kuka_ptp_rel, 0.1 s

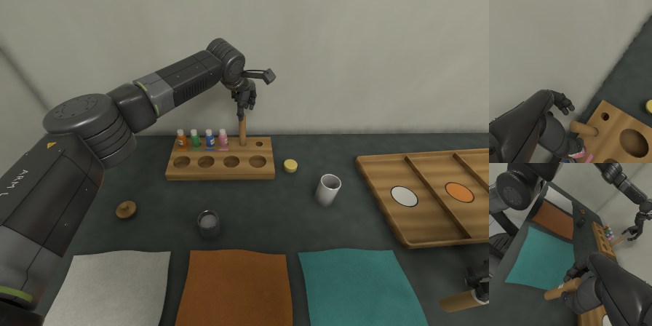R joints 92 120 -94 124 123 -74 -74, 196 -410 165, 0 0 -100, 31 95 0, 16, tips 15 30 124, 23 59 125, 6 61 125, -10 41 57, -21 41 52. L joints 89 9 -83 50 67 -61 26, 682 31 181, -1 3 -100, -95 31 2, 53, tips 15 -13 124, 24 -81 125, 6 -81 125, -10 -40 66, -21 -39 60. Torso joints 302. Base. Head 3 46. Camera 88 1 592, 67 4 -74, 5 -100 0

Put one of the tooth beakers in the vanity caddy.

R: PTP_REL {A1 0.04, A2 0.06, A3 0.55, A4 0.03, A5 0.25, A6 -0.43, A7 0.26}
R: GRIP(1.1)
R: SET_index({index_x -0.3, index_y -1.7, index_z -0.9})
L: PTP_REL {A1 -0.17, A2 0.37, A3 -0.03, A4 3.62, A5 -0.52, A6 -0.59, A7 1.22}
L: GRIP(78.3)
L: SET_index({index_x 0.0, index_y -1.4, index_z 0.1})
L: SET_middle({middle_x 0.0, middle_y -1.3, middle_z 0.1})
